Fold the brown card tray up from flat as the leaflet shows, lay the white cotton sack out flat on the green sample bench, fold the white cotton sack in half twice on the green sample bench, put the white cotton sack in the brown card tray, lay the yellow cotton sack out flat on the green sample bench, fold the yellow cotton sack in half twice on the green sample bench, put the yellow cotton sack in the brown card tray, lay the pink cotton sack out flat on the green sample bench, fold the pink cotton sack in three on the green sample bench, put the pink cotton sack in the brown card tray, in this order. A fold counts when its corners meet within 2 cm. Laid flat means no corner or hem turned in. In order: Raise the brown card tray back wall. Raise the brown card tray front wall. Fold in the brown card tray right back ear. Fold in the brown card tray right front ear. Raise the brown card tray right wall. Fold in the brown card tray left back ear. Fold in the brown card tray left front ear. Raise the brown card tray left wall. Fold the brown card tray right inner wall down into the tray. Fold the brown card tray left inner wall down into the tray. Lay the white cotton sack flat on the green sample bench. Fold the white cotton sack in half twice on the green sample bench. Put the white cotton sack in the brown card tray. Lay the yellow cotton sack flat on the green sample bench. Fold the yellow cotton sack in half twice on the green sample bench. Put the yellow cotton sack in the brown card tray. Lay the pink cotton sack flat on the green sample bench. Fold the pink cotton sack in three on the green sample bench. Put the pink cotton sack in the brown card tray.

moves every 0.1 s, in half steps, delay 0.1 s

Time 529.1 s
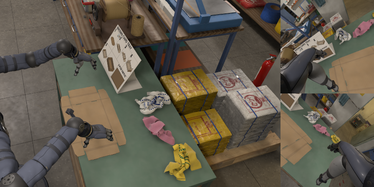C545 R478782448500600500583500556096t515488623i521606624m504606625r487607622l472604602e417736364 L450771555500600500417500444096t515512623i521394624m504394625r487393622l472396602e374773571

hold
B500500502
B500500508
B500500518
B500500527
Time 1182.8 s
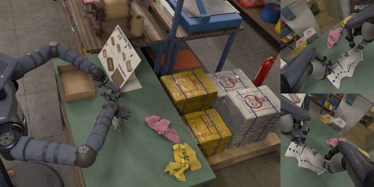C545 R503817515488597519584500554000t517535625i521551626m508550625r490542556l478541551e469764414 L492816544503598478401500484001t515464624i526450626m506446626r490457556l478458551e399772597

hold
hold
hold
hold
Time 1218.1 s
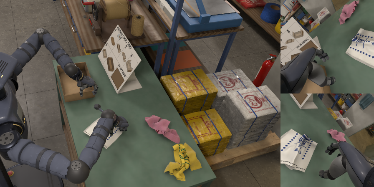C545 R500816489492599494569510572060t515509625i523584625m507585625r490540566l478539559e464765397 L453816554492600495411491456060t515491624i524416625m506416625r490460566l479461560e381757606

R500510504504498503500t500496500i500505500m500504500 L508510485496494497500t500504500i500496500m500496500
R501522511507496505500t500487500i500513500m500513500 L518522469494488492500t500512500i500488500m500488500
R503534519513494507500t500481499i500518500m500519500 L528534450493482486500t500519499i500484500m500481500
R504542525518494509500 L536542434491476482500
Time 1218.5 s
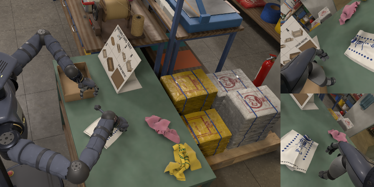C545 R500819490490599496568510573070t515504625i523590626m507590625r490540566l478539559e464767397 L455818551495600492412492453069t515495624i524411626m506411626r490460566l479461560e384758605

R502546526521492510500i500507499 L538546429488474481500e569526460
R501546524520490508500 L536548430488474481500i500496500
R496552527518490504500 L534554435492476484500
R489560531515490503500e503538514 L532560443495480487500
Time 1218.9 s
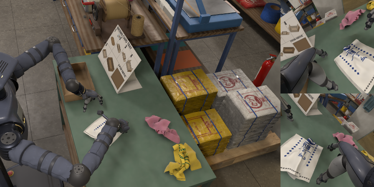C545 R501828496483598509562503578096t515490624i524604625m507604625r490540566l478539559e465775398 L464828536510598485422498437096t515510623i524398625m506396625r490460566l479461560e399764596

R484566531510490502500e503530514 L527564457500484491500
R482566527505490497500 L520566469504488494500
R486556516 L512556485
R494542505502498499500 L504542495e509524487
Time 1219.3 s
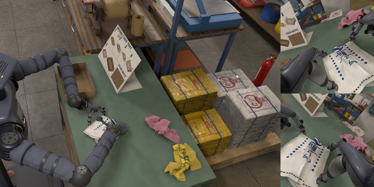C545 R498842503481597515556498583096t515490624i524604625m507604625r490540566l478539559e465782401 L470842526519597486431503428096t515510623i524397625m506396625r490460566l479461560e411775585

R496532500 L498530501e504510494
R497522499 L497522499
R500512500 L499512498
hold
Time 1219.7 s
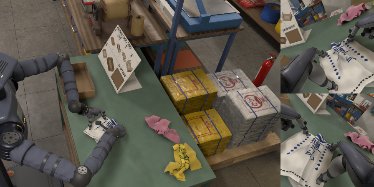C545 R496850504481597516555497583096t515490624i524604625m507604625r490540566l478539559e465786403 L471849525520597486431504428096t515510623i524397625m506396625r490460566l479461560e412779583

L501500502500498500500
hold
Rm499500500
R500502500 L500502500
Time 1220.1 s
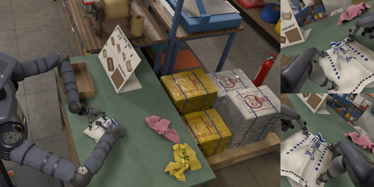C545 R497850504482597516555497583096t515490624i524604625m507604625r490540566l478539559e465786403 L471850525520597486432504427096t515510623i524397625m506396625r490460566l479461560e412779583

R500504500 L500504500
R500504500
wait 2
R502502499m501500500 L498502501
R508504498499498498500 L496504505501498502500
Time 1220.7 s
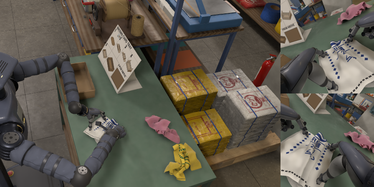C545 R497850504482597516555497583096t515490624i524604625m506604625r490540566l478539559e465786403 L471850525520597486432504427096t515510623i524397625m506396625r490460566l479461560e412780583

R515504499496498497500 L490504512502494504500
R521504498495498496500m499500501 L488504515503492505500
R526506498495498496500 L486506516505492504500t499500500
R526506498495498496500 L484508517505492504500
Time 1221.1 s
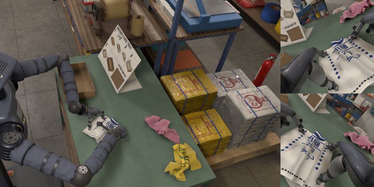C545 R500851503484598514554497584096t515489624i524604625m507605625r490540566l478539559e465786404 L469851527518598488434503425096t516511623i524397625m506396625r490460566l479461560e411780584

R525508501495496496500 L486508516503490505500t498499500
R525508505495494496500 L489508514504488507500
R525508510495492498500t499501500m498499500 L492508511504488507500t497498500m499500500
R523508515495490498500 L492508506503486505500
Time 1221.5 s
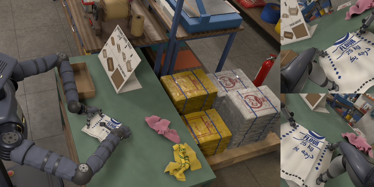C545 R505851503487598512552496586096t516489623i524604625m507605625r490540566l478539559e466787407 L466851531516598492440503420096t517512623i524397625m507395625r490460566l479461560e411780584

R523508518496490497500t499503501i500497501m499497500 L494508505502486504500t497497500
R523508518496488497500t500509503i500493502m500494501r500500499l501500499 L494506505503486505500t497496500
R519508515495490498500t500512503i500492502m500493501r500500497l501500497 L495506507503486505500t498495501
R515508512495492498500t500508502i500496501m500497501 L496506505502488504500t498496501
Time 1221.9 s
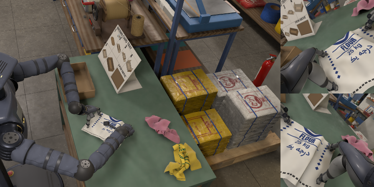C545 R510851507489599509544497590095t515491624i524601626m507601625r490540566l479539559e467788413 L464851532513599495448503414096t515510623i524397625m507395625r490460566l479461560e412781582

R511510508t499503500i500499499m499499500r500500497 L497506504m499502501
R505510502498498501500t499499500i500501499m499501500r500500497l500500498 L499506503501498502500t499497501
R500510500r500501498l500501498
R500510500l500501500
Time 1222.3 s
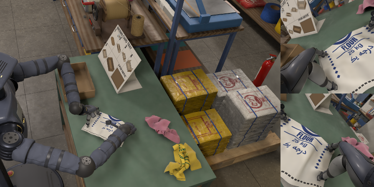C545 R512850508490599507541498591085t516497625i523596626m507598625r490540562l479539556e468789416 L463851533512599496453502412096t514508623i524397625m506395625r490460566l479461560e413782582

Rr500500501l500500501
Rt500499499l500499502 Lt500498500m499502500
R500498500t500510501i500495500m500496500 L500496500t500487502i500507500m500508500
R500476500t500527501i499487501m500487500l501500500 L502474499t500484501i500511500m500512500
R503448501497500499500t502544497i499478501m499478499r500501498l501501498 L501446506499504503500t500486501i500511500m500512500
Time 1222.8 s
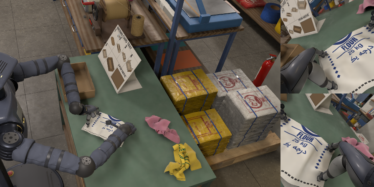C545 R512850508490599507541498591084t515498625i523596626m506598625r490541562l478539556e468788416 L463850533512599496453502412092t515505624i524399626m506398625r490460566l479461560e413781582

R503422501496500497500t502542492i499478499m499479497r500500497 L495424516498510505500t501491500i500510500m500512500e482450527
R504416498491500496500t503535485i499473494m499476494r500500497l500500498e502474499 L489418531500520509500i500511500m500512500e468440539
R496522500500500500500t498478501i501504499m501502501r500499506l500499505e498512501 L499520494501496497500t500495500i500510500m500511500
R496560502 Li500503500m500505500
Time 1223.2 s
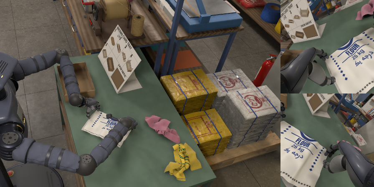C545 R513836508491600503541501591007t517547619i522568625m505571622r490541560l479540554e469782416 L462836536508600495446500416061t515490625i523414626m506414626r490460566l479461560e409772587

Rr500500505 Li500503500m500503500
Rm500504501 L504498500500500500500t500502500i500500499
R494500501500500500500 L494500501t500498499i500503499m500503499r500500499l500500499
Lt501485498i500508499m500508498r500500497l500500497
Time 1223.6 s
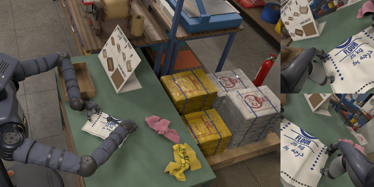C545 R513844508490599505541499591049t515516624i523579626m507579625r490540566l479539560e468785416 L464843533510599496451502413053t515487625i523420625m506420626r490460566l479461560e412777584

R500494500 L499492503501504502500t500499500i500500501m501500500r499500500l500501500
R503468496496500497500 L495468516499512507500t500502501i500498501m500497501r500500501l500500501
R503440496491500496500 L489444531498520510500t500506500
R500426500490500494500 L482432539498524510500t500502500
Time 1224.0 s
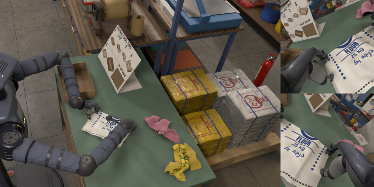C545 R513841508491599504541500591050t515514624i523580626m506579625r490540566l479539560e469783415 L463840535508600496448500415047t515483625i523422626m506422625r490460565l478461559e410775586

R500432500490498494500 L482436539499526512500
R505450497490498494500 L488452533499524512500
R507470496491500496500e503472510 L494470523498518510500
R504488498e503480505 L497484513
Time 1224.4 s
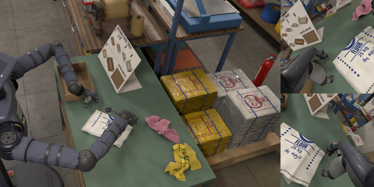C545 R514827507496600497540505591050t515515624i523580626m506579625r490540566l479539560e469775417 L459827543499600494433495426050t515486625i523421626m506421625r490460566l478461560e401767595

R500496500
L500500500500500500500
hold
R496504497503500501500t500506500i500495500m500495500 L501504497t500506500i500495500m500495500
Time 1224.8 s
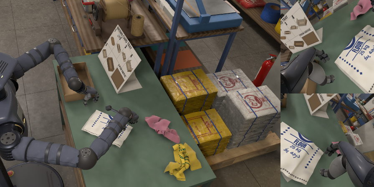C545 R514825507496600494541507591050t515515624i523580626m506579625r490540566l479539560e470773417 L458825545496600494431493428050t515486625i523421626m506421625r490460566l478461560e398766597

R485510492509500500500 L502512490501496497500t500514500i500486500m500486500
R471518483515500499500i500494500m500495500 L504522478501490493500t500521500i500479500m500479500
R458528474523498497500t500504500i500494500m500495500 L508534462500486491500t500519499m500481500e535514471
R446536469530498498500t500504500i500495500m500495500 L509542455501482488500i500492499
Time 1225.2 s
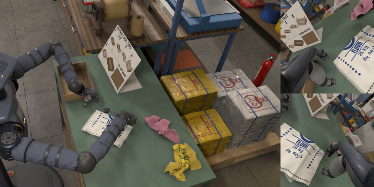C545 R511827506497600500541501591040t515520624i523575626m506575625r490540566l479539560e469775411 L459828542499600494433495426078t515499625i524406626m506407626r490460566l478461560e401767595

R442538466533498499500t500501500i500498500m500499500 L510544454500482487500i500496499
R443536468532498497500t501513497i500493498m500494498r500500499l500500499 L510546457501482488500
R448536473528498497500t500502500i500498500m500499500r499500500l500499500 L508544462499484489500i500497499
R458534479522500500500t501511498i499494499m500494499r500500499l500500498e471520452 L505540470500488491500
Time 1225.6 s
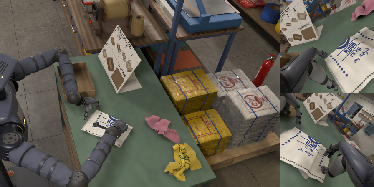C545 R499835500499597523539479590030t515525624i523569625m506570625r490540566l479539560e462784393 L462837533508600494443500418096t515510624i524397625m506396626r490460566l478461560e410774586

R477530489513500500500t500495501i500503501m500502501r500500501l500500501 L503536483500494496500
R492528497 L502534495499498498500
R498530501l500500501 L500532500
R498528501m500501500 L499528503
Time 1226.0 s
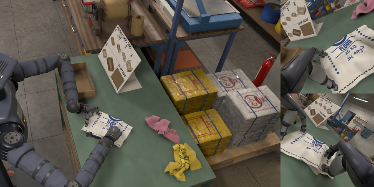C545 R493841497500594534538468587027t515527624i523568626m506569625r490540566l478539560e458788387 L462845528513599494448502415096t515510624i523398625m506396626r490460566l478461560e413780581

R500520500 L498522501
R500512500 L499514498
R500506500
L500502500
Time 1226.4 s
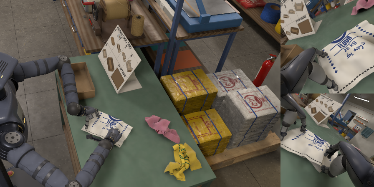C545 R493846497500594534538469587030t515524624i523569626m506570625r490540566l478539560e457790387 L462850529513599494448502414096t515510624i523398625m506396626r490460566l478461560e413783581

hold
hold
R500506500 L500502500
R501512502 L500504500m500499499
R499516503
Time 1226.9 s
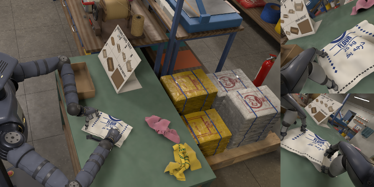C545 R493847497500594534538469587030t515524624i523569626m506570625r490540566l478539560e457790387 L462851529513599494448502415096t515510624i523398625m506396626r490460566l478461560e413783581

R499516503 L500504500
R501510502 Lm501500500
L500504500t501500500
hold
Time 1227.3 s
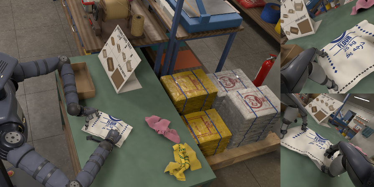C545 R493849498500594534538469587029t516525624i523569626m506570625r490540566l478539560e458791388 L462851528513599494448502415096t515510624i523398625m506395625r490460566l478461560e413783581

Rt499499501
hold
R504504498t499498501 Lm500501501
R509504495
R516504492t498497500 Lm499501501
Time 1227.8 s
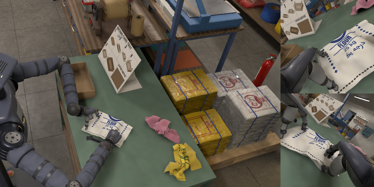C545 R494849497500594534538469587028t516526625i523569626m506570625r490540566l478539560e458791388 L462851529513599494448502415096t515511623i523398625m507395625r490460566l478461560e413783581

R522504491t498496500
R522506491
R522506491 Lt500499500
R522508491t498496500
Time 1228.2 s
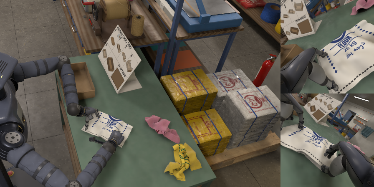C545 R498849496500594534538469587029t516526624i523569626m506570625r490540566l478539560e458791388 L462851528513599494448502415096t515511623i523398625m506395625r490460566l478461560e413783581

R522508491
R522508491
R521506494t497495501
R518508495
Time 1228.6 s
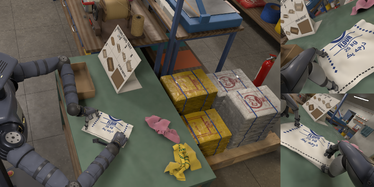C545 R502849494500594534539469587029t516526624i523569626m506570625r490540566l478539560e457793389 L462851528513599495448502415096t515511623i523398625m506395625r490460566l478461560e413783581

R513508495t497494501 Lt500498500
Rt497494501
R504508498 Lt500497500
Lt500496501
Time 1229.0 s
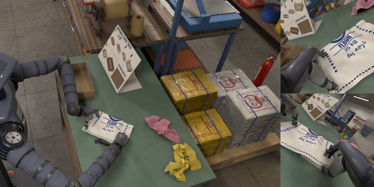C545 R505849493500594534539469587029t515525624i523569626m506570625r490540566l478539560e458794389 L462851528513599495448502415096t515510623i523398625m506395625r490460566l478461560e413783581

Rt497494501
Lm499502500
hold
Rt497494501
R503508496 Lm500501500
R508508494
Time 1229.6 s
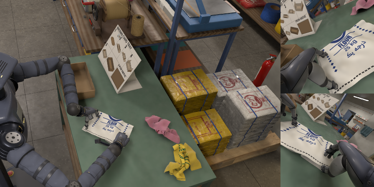C545 R505849493500594534539469587030t515525624i523569626m506570625r490540566l478539560e458794389 L462851528513599494448502415096t516508624i523398625m506396625r490460566l478461560e413783581

R512510492t497494501
R516510492
R518510491
R518510491 L501506502
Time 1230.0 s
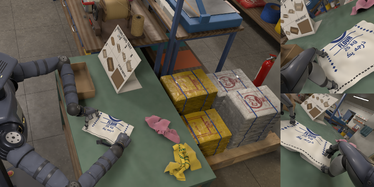C545 R507849492500594534539469587030t515524625i523569626m506570625r490540566l478539560e458794390 L462851528513599494448502415096t516508624i523398625m506396625r490460566l478461560e413783581

R517510489
R516510492t496494501
R514510493 L501504502
R509510495
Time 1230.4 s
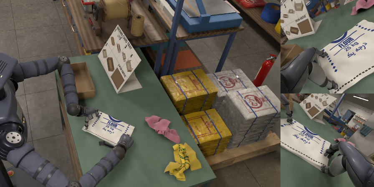C545 R511849490500594534539469587030t515524625i523569626m506570625r490540566l478539560e457795390 L462851528513599494448502415096t516508624i523398625m506396625r490460566l478461560e413783581

R505510497498500501500
Lt499498500m500500501
Rt497495500
R501510497
Lt499499500
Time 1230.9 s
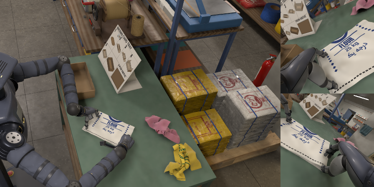C545 R512849490500594533539469587030t515524625i523569626m506570625r490540566l478539560e458795391 L462851529513599494448502415095t515507624i523398625m507396626r490460566l478461560e413783581

hold
R502506499t497491500i500503500m500503500 L500502500t499494502i500501500m500502500
R502490499t497481499i500511500m500511500 L500486500t500486502i500510500m500511500
R499468498t497473498i500516500m500516500 L501464502t500487501
R494442496498504501500t499478498 L503440505500506500500i500507499m500511500
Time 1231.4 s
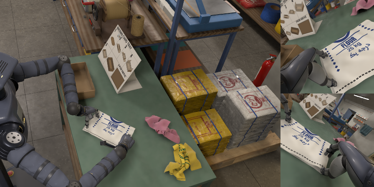C545 R512848490499594533539470587041t514518625i523573626m506573625r490540566l478539560e458795390 L462850529513599494448502415086t515501625i523402627m507400626r490460566l478461560e413782581

R484426495495510503500t502496500 L504426512501514502500t500501499i500506499m500504500e487452522
R471434492489518505500t503506501 L506434521503528505500t500499499i500503499m500505499e477446534
R463450490484526508500t502508501e500464487 L511450530502540508500i500504500m500505500e464454543
R460460487483532511500e495450482 L515458535502544508500t500485499i500506500m500508499r500500499l501500499e453462549
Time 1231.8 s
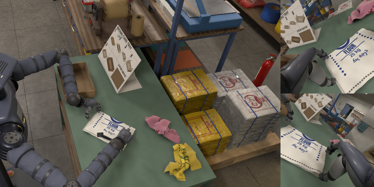C545 R508835488500596529546474585069t514502624i524586626m506586625r490540566l478539560e458785386 L463836531510599494439502421068t515494625i523412625m507410625r490460566l478461560e410773586

R460460487485534510500t500502500 L516456537501544506500t499500500i500502500m500502500r500500501l501500500e454466542
R459458485484532508500 L514456536502544508500t500503500
R459462485482532509500 L513458534502546508500r500500501
R461460486482532509500 L515458535502546508500t500503500
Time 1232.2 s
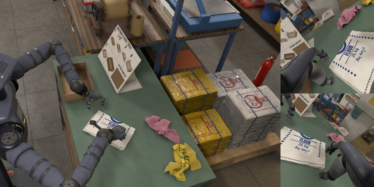C545 R498825484499599516569489572064t515507624i524586626m506586625r490540566l478539560e457777383 L467825540501600494414497449062t515491624i523415625m507414625r490460566l479461560e400766595

R460462487481532512500 L515460535502546508500
R458462488481532512500 L514460536502544508500
R460462487483532511500 L513460534501544506500e469482518
R466468490487526509500 L511466526501538506500
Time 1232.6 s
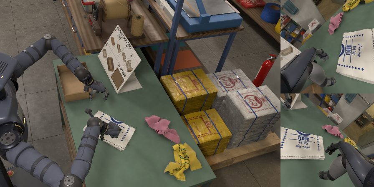C545 R490817481494600504584503553064t515507624i524586626m506586625r490540566l478539560e458771385 L470817547493600496402492481064t515493624i523414625m507414625r490460566l479461560e392762601

R474478493488518506500 L508474521502526504500
R487490496491510505500 L504488512501514502500
L502496504
hold
